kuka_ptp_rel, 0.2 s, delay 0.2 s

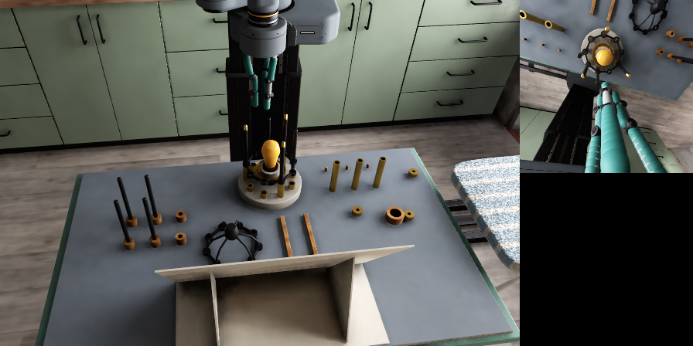R joints 58 -83 15 132 -10 38 -52, 386 -23 253, 1 0 -100, 92 -40 1, 19. Torso joints 880. Base. Camera 1279 -61 863, -72 3 -69, 3 100 1

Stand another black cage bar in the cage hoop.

PTP_REL {A1 1.67, A2 6.71, A3 3.86, A4 -5.11, A5 0.18, A6 1.49, A7 -8.01}
GRIP(23.8)
